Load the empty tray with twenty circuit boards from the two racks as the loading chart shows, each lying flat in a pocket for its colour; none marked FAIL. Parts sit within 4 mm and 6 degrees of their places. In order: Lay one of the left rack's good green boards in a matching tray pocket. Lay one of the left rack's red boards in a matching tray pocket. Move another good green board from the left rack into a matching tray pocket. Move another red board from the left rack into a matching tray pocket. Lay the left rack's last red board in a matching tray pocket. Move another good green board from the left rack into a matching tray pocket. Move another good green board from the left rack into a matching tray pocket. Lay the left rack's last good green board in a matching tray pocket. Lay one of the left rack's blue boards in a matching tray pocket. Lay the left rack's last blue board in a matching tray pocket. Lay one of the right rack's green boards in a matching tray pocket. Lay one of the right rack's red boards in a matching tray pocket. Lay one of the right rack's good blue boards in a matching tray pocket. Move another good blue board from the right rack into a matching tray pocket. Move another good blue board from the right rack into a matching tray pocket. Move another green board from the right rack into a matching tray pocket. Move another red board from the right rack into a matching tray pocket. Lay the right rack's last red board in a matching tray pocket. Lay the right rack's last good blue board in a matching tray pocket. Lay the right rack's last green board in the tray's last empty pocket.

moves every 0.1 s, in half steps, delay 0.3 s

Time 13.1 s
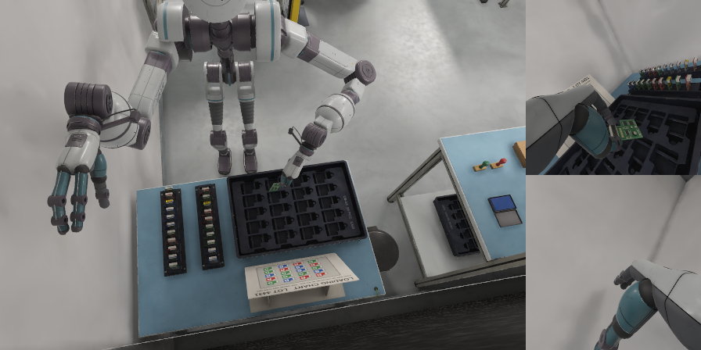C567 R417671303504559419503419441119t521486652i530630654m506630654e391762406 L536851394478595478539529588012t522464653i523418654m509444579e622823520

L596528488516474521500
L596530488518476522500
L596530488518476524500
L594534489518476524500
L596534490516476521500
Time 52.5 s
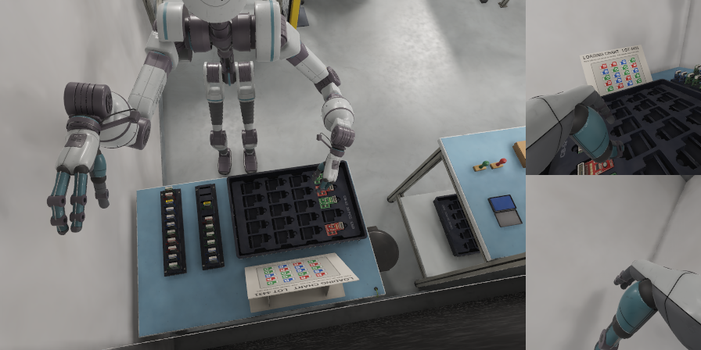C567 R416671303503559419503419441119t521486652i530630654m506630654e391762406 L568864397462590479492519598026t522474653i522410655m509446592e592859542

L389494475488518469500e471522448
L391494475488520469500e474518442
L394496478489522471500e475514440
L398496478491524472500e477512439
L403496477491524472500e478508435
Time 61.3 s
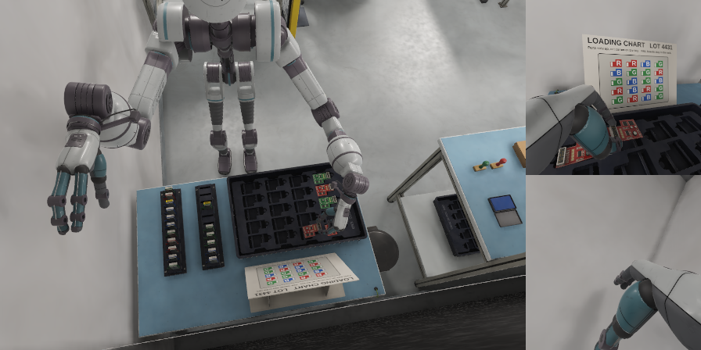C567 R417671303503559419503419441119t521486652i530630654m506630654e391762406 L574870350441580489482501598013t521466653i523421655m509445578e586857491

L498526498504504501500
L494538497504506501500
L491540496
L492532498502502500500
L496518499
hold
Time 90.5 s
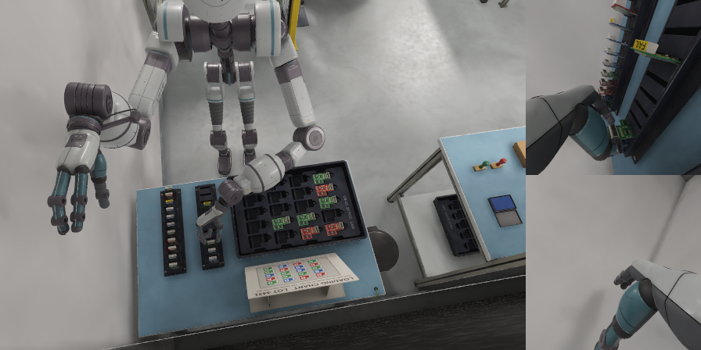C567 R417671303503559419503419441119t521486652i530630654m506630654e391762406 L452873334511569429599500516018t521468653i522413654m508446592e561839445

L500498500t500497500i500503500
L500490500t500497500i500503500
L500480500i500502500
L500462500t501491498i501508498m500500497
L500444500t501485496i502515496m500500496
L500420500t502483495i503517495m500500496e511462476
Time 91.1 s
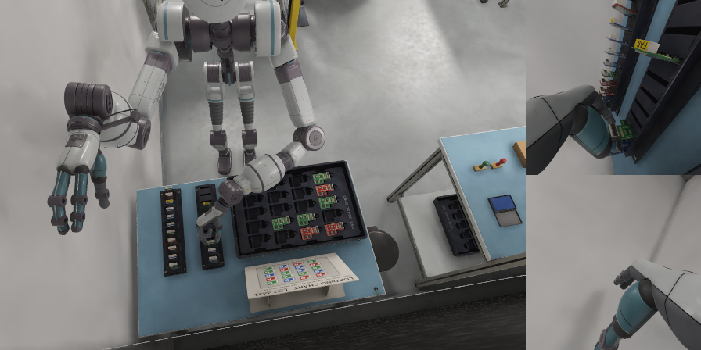C567 R417671303503559419503419441119t521486652i530630654m506630654e391762406 L452872334511569429599500516014t521465653i523416655m508446592e561839444

L504406503502498500500t502483495i503517496m500500496
L520406510505492507500m500500496
L539418518510486514500m500500496
L553444522515482519500i502518495m500500496
L554468525516478523500
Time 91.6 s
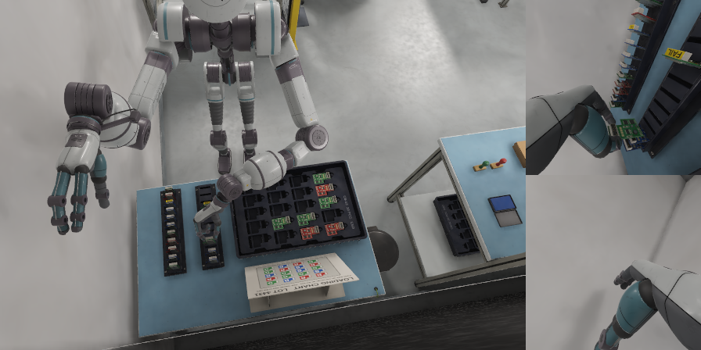C567 R417671303503559419503419441119t521486652i530630654m506630654e391762406 L452855335512569429599500516011t522463653i523417654m508446588e563832440

L558490525518476524500m500500496
L559498523518476524500
L559500523518474524500
L558502525518474524500m500498498
L558502525517476526500
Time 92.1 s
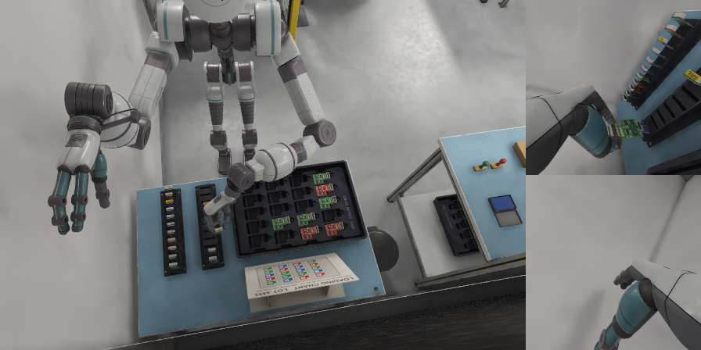C567 R417671303504559419503419441119t521486652i530630654m506630654e391763406 L465843341509579440593514534011t522463653i523417654m508446582e572832446

L558504525517476526500
L558508525518476524500
L559510523518476524500
L558512525518474524500
L558514525516474523500
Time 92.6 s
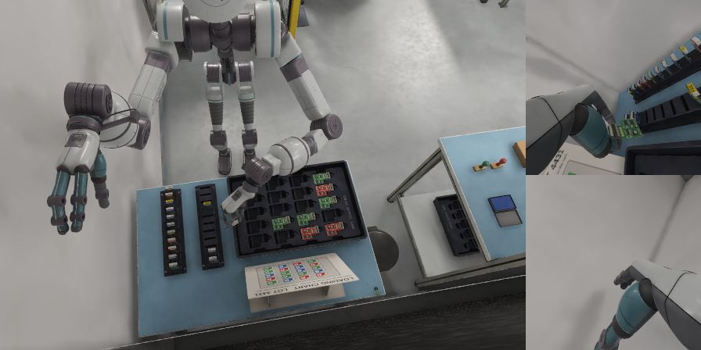C567 R417671303504559419503419441119t521486652i530630654m506630654e391762406 L481843349501590455578527557012t522463653i523417654m508444578e582837458

L556516525516476523500
L559518523518476524500
L559520523518476524500
L556524525518476524500
L554524525518476524500
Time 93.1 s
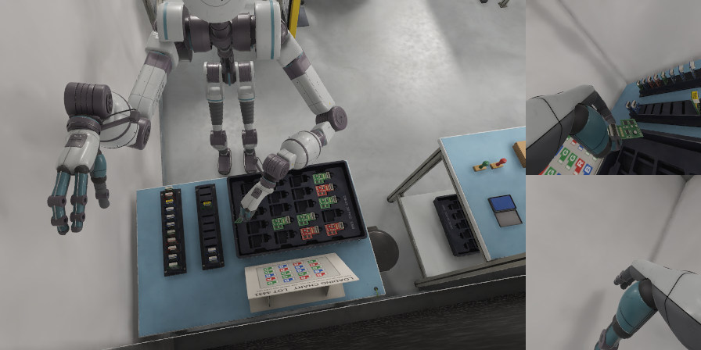C567 R417671303504559419503419441119t521486652i530630654m506630654e391762406 L496847356488594469555532577012t522463653i523417654m508444578e590842472

L556526525518476524500
L556526525518476524500
L554528525518476524500e524504556
L555530523518474524500
L554532525518474524500
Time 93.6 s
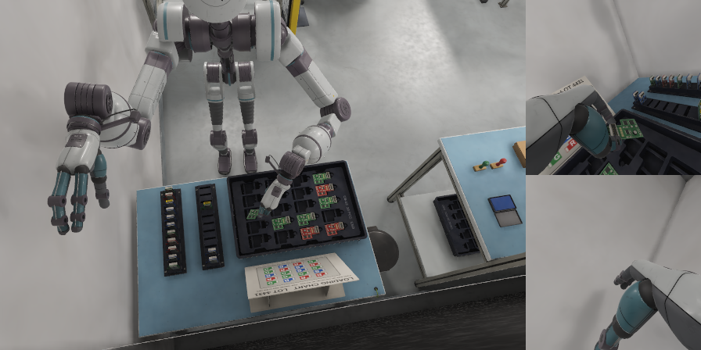C567 R417671303504559419503419441119t521486652i530630654m506630654e391762406 L510853363472594480530528591012t522463653i523417654m508444578e596845487

L554532525518476524500
L552532524518476524500
L552534524516476523500
L552536526516478523500
L552534524513482519500
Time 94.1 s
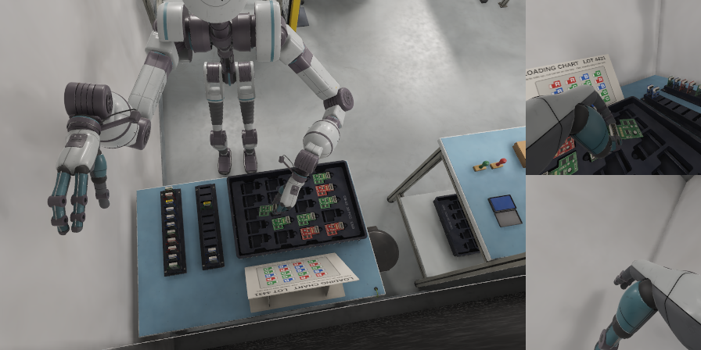C567 R417671303504559419503419441119t521486652i530630654m506630654e391762406 L524860370454588487502516599012t522463653i523417654m508444578e601847502

L547530521508488512500
L532522516505494505500
L517512509
hold
hold
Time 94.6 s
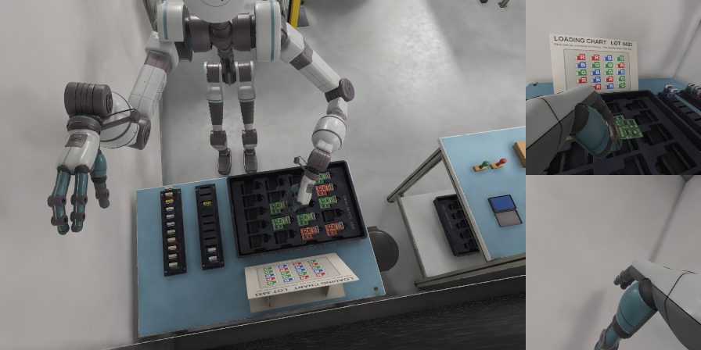C567 R417671303504559419503419441119t521486652i530630654m506630654e391762406 L537869376441580488483502599012t522463653i523417654m508444578e604848516

hold
hold
hold
hold
hold
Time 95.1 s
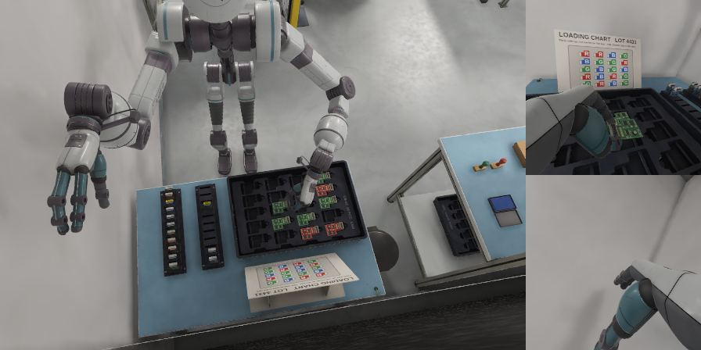C567 R417671303503559419503419441119t521486652i530630654m506630654e391762406 L540870378440580489482501598012t522463653i523417654m508444578e605847517

L496512501500498498500
L493526503501498494500
L489538502501498494500
L488540500501498494500
L488534500
L494518499
L498506500
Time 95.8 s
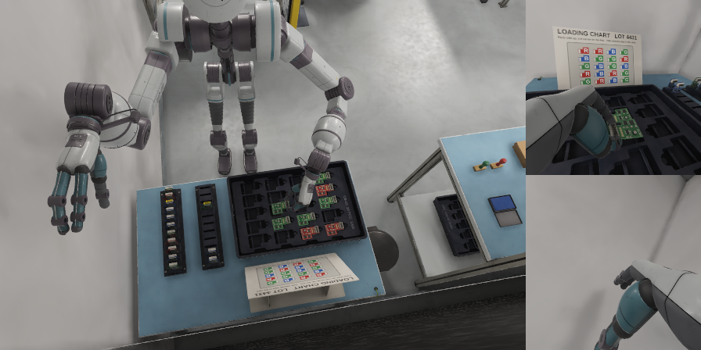C567 R417671303503559419503419441119t521486652i530630654m506630654e391762406 L538875378443581488481501598012t522463653i523417654m508444578e603849518

L500502500
hold
hold
L500502500t501492498i501509498
Lt501500500i500501500
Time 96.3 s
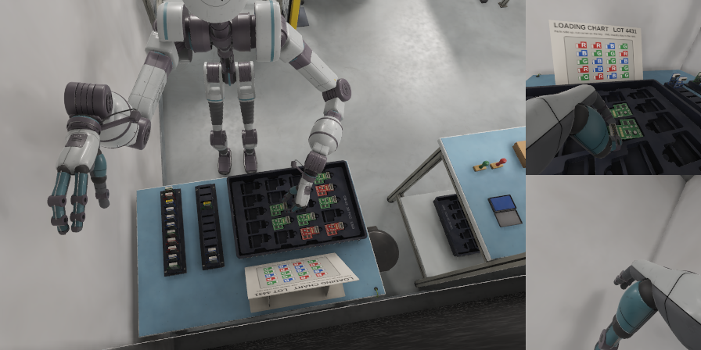C567 R417671303503559419503419441119t521486652i530630654m506630654e391762406 L537880378444582488481501598012t522463653i523417654m508444578e601851518

Lt500501500i500499500
hold
L500498500t500500499i500499500
L500494500t500501500i500499500
L500484500t500505500i500495500m500500501
L498472500t500509501i499493500m500501506
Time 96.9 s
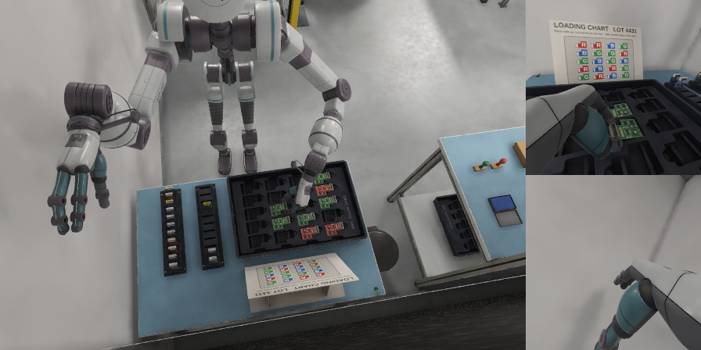C567 R417671303503559419503419441119t521486652i530630654m506630654e391762406 L537880378444582488481501598015t522465653i523415655m508444578e601851518

L491450494497506495500t500507500i499495500m500500507
L480434488494512491500i500499500m500500507
L465442481489516484500i500501500m500500507
L452462475486522479500t500501500m500502505
L444478471484524477500m500501505
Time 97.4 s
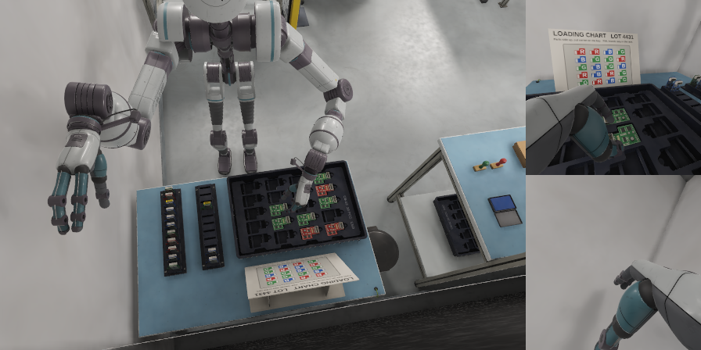C567 R417671303503559419503419441119t521486652i530630654m506630654e391762406 L536872377446583488483503599026t521473653i522409655m508444584e602850516

L443482469484524477500m500500502
L442488471484526477500m500500502
L442490471482526476500
L442494473482524478500
L442494473482524478500
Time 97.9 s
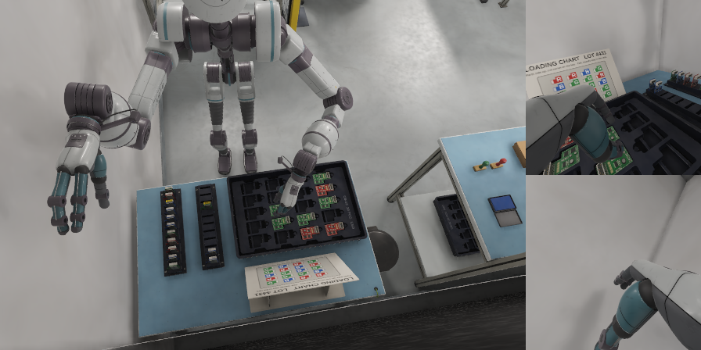C567 R417671303503559419503419441119t521486652i530630654m506630654e391762406 L521863369463592486509518598026t521474653i522409655m508446592e600848499

L441494470482524476500
L442494471484524477500
L442496473484524477500
L442496473484526477500
L442496473482526476500
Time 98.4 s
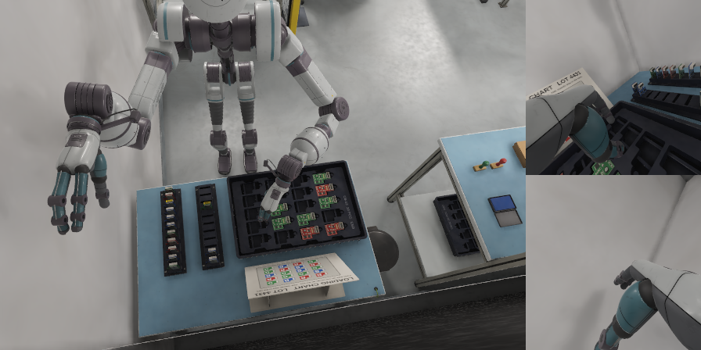C567 R417671303503559419503419441119t521486652i530630654m506630654e391762406 L508862362478595478533528590026t521474653i522409655m508446592e595848488

L444496471482524478500
L442498473484524479500
L442496473484524477500
L442496473484524477500
L442496473482524476500
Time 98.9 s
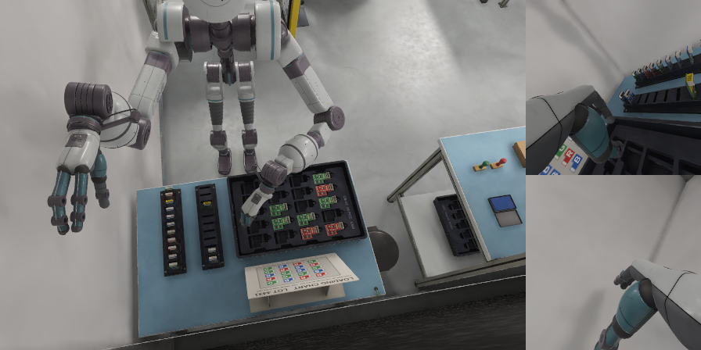C567 R417671303503559419503419441119t521486652i530630654m506630654e391762406 L493861354493594467558531575026t521474653i522409655m508446592e587846474

L444496473482526476500
L444498473484526477500
L444498473484524479500
L444498473484524479500
L444500471484524477500
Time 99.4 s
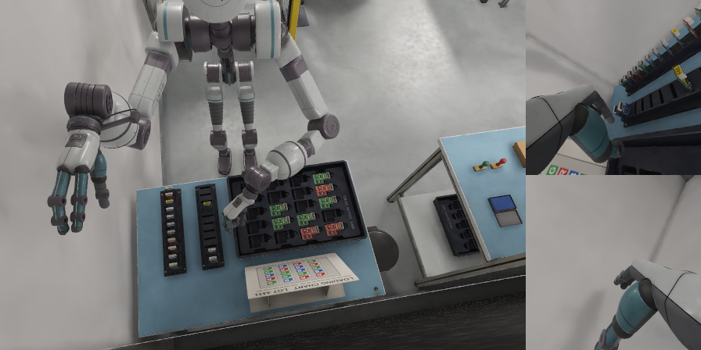C567 R417671303503559419503419441119t521486652i530630654m506630654e391762406 L478860346505588453580525555026t521474653i522409655m508446592e579843461

L446502471484524477500
L446506471484526477500
L449512468484526477500
L450526462485522481500
L457540457487518483500
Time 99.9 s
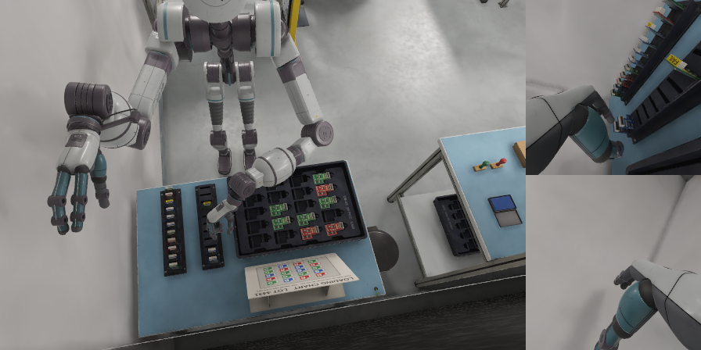C567 R417671303503559419503419441119t521486652i530630654m506630654e391762406 L463860337511578438594512532026t521474653i522409655m508446592e570838449

L474548465492512490500
L493546474
L503534486
L503518494e498498498
L500504498500500500500
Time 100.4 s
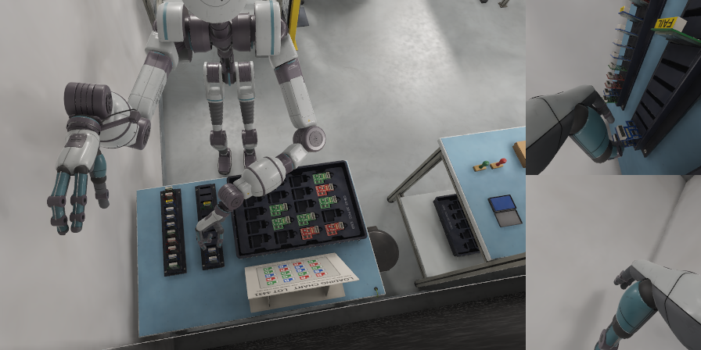C567 R416671303503559419502419441119t521486652i530630654m506630654e391762406 L453869327512569429599500516026t521474653i522409655m508446592e560834440

hold
hold
hold
hold
hold
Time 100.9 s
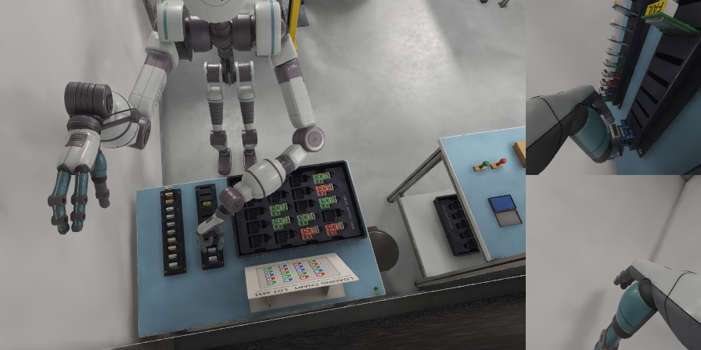C567 R417671303503559419503419441119t521486652i530630654m506630654e391762406 L453872326512569429599500516026t521474653i522409655m508446592e559834440

L500502500t500499500i500502500
Lt500496500i500505500
L500504498
L500502498t500496500i501505500
Lt500497500i501505500
Lt500497500i501505500
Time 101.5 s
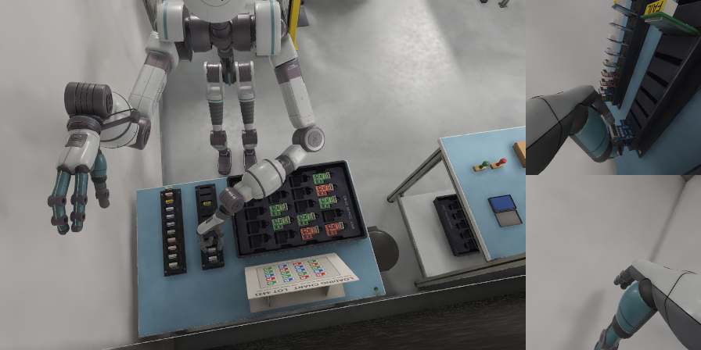C567 R417671303503559419503419441119t521486652i530630654m506630654e391762406 L453873326512569429599500516022t521472653i522412655m508446592e559834440

Lt500497500i500505500
Lt500497500i500505500
Lt500498500i500503499
L500500500t500491498i501509497m500500498
L500492500t501484496i502516495m500501496
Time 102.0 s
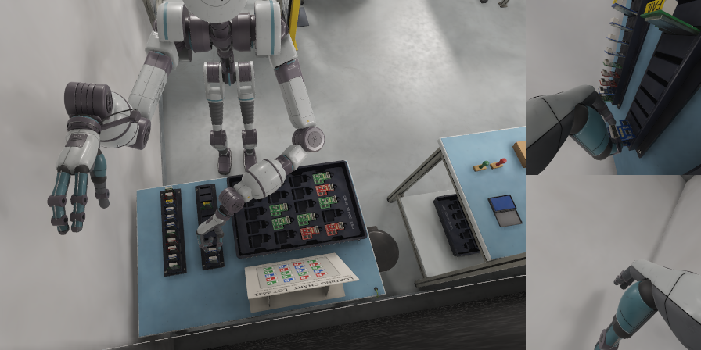C567 R417671303503559419503419441119t521486652i530630654m506630654e391762406 L453873325512569429599500516015t522468653i523418655m508446592e559834440

L500480500t502482495i503517495
L500462500t501482495i503518495m500500496
L500444500m500500496
L500422500m500500496
L504408501m500500496
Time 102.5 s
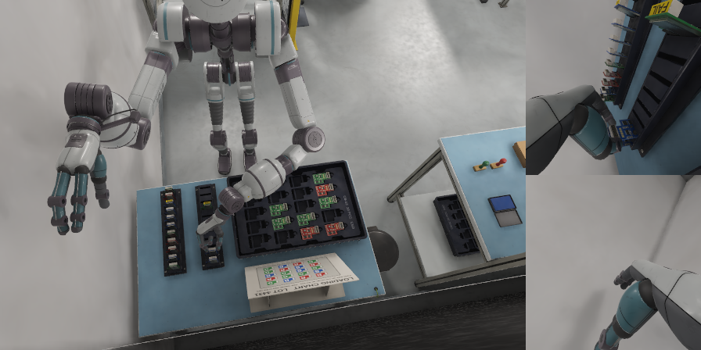C567 R417671303503559419503419441119t521486652i530630654m506630654e391762406 L453870325512569429599500516012t522466653i523420654m509447589e559833439

L521406508504496503500
L544414513507492507500m500500496
L572440520510486514500
L589468523514482521500
L595490526518478524500t503483496m500499498
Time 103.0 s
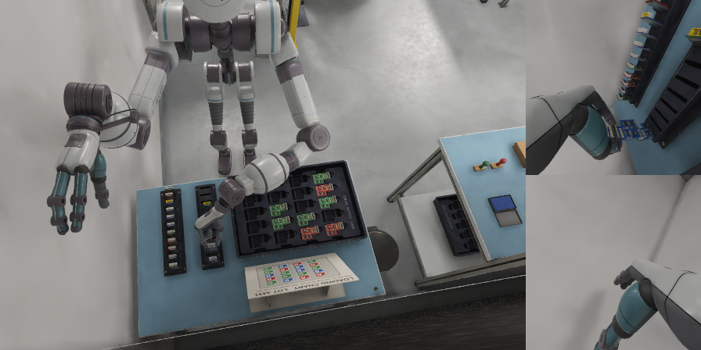C567 R416671303504559419503419441119t521486652i530630654m506630654e391762406 L456848327512570430598501518012t521466653i524420655m509446583e563826436

L595498524518476524500
L593504524518476524500
L593504526518476524500e563506555
L593502526518476524500e560502556
L593502524518474524500e556500558
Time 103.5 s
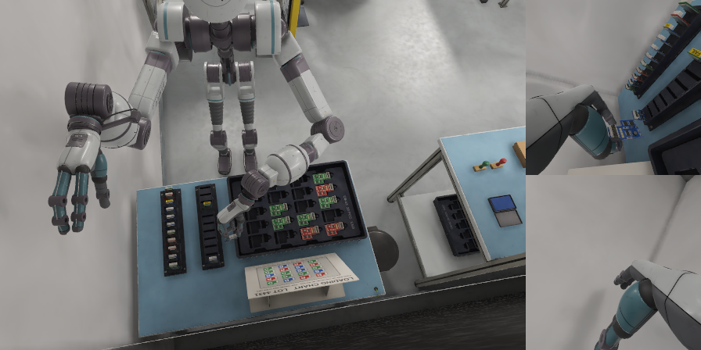C567 R417671303503559419503419441119t521486652i530630654m506630654e391762406 L480842334509581442592516536013t521466653i524420655m509445579e579826446

L593506524518476524500
L593508526518476524500
L593510524516476523500
L593510524516476523500
L593514526518476524500
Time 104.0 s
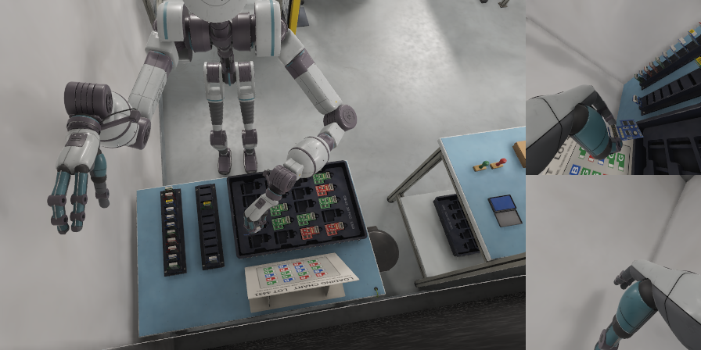C567 R417671303504559419503419441119t521486652i530630654m506630654e391762406 L504844341500590457576528559013t521466653i524420655m509445579e595826461

L593516526518476524500
L593518526518476524500
L593520526518476524500
L591522524518476524500
L591522524518476524500
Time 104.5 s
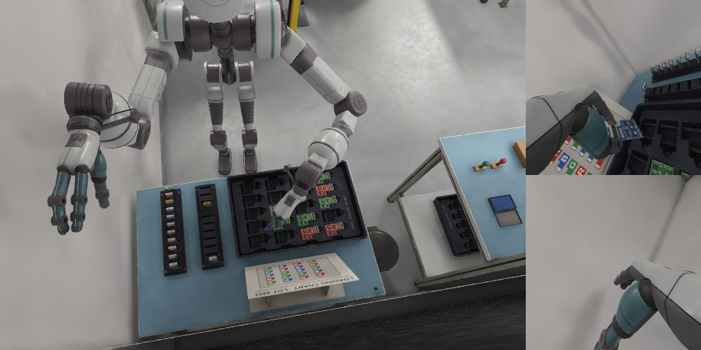C567 R417671303504559419503419441119t521486652i530630654m506630654e391762406 L528847349487595470554532578013t521466653i524420655m509445579e608825478

L591524526518476524500e536476556
L591526526516476523500e534474555
L593528526516476523500
L593528526518476524500
L591530526518476524500
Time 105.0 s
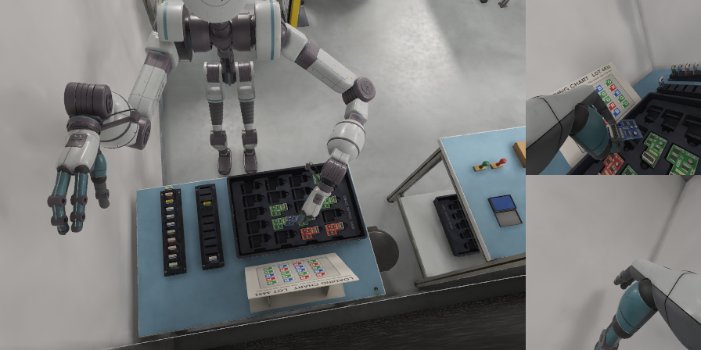C567 R417671303504559419503419441119t521486652i530630654m506630654e391762406 L552853356471594481528527592013t521466653i524420655m509445579e618821494

L589532525518476524500
L588534527518476524500
L590532527518476524500
L590534527516478521500
L588536527515480519500
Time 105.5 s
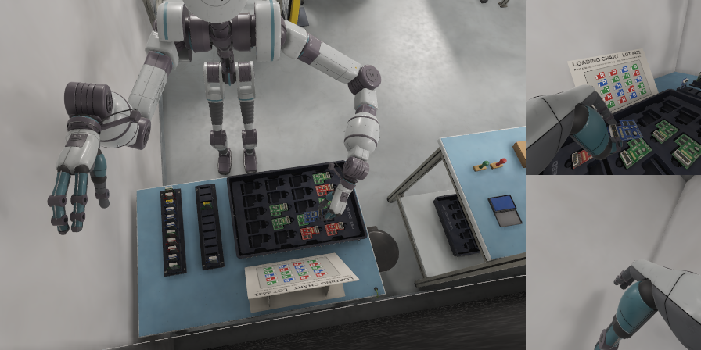C567 R417671303504559419503419441119t521486652i530630654m506630654e391762406 L576861363453588487501515599013t521466653i524420655m509445579e624815506

L577530523510486514500e506492522
L560524518505492507500e505492515
L537514511
L517508507
L506502501
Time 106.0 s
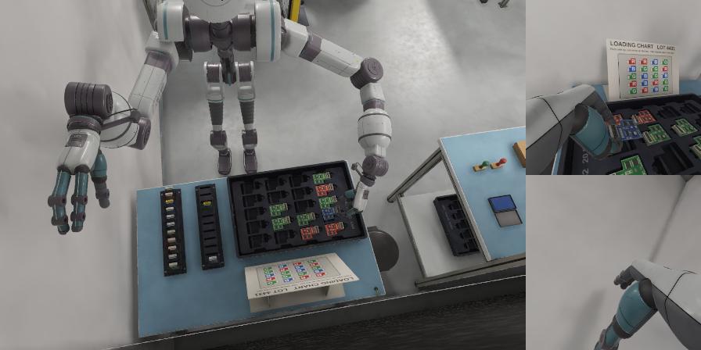C567 R417671303503559419503419441119t521486652i530630654m506630654e391762406 L599869370440579488483502598013t521466653i524420655m509445579e627812515

hold
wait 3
Lt503482495m500499499
hold
hold
L496512499502502498500
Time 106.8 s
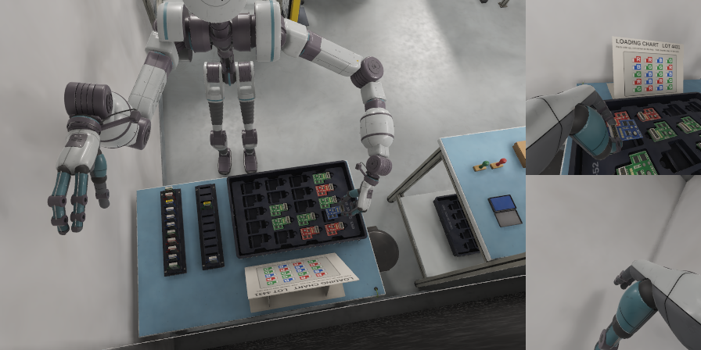C567 R417671303503559419503419441119t521486652i530630654m506630654e391762406 L601870371441580489483501598013t521466653i524420655m509445579e627812516

L493524497505502497500
L487536495505502497500
L484540497503500496500
L488532498
L494518499500500498500
